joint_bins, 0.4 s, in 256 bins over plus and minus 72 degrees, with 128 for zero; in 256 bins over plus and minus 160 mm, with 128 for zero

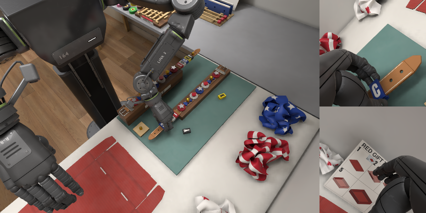R joints 129 48 -110 97 89 -72 48, 572 -221 401, 0 0 -100, 100 0 0, 81, tips 13 -10 103, 18 89 104, 3 89 105, -11 90 102, -24 88 86. L joints 94 25 -129 115 34 -65 117, 472 71 45, 0 0 -100, -100 -2 0, 28, tips 12 -18 105, 20 -59 105, 6 -58 106, -8 -36 48, -19 -35 43. Torso joints 736. Base. Camera 772 -135 723, -46 31 -83, 67 74 -9

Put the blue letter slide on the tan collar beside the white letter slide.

128 128 128 128 128 128 128 255 128 128 128 128 128 128 128 128 128 128 128 128 128 128 128 126 137 130 131 124 128 123 39 128 128 128 128 127 128 128 128 128 128 129 129 129 129 129 128 128 128 128
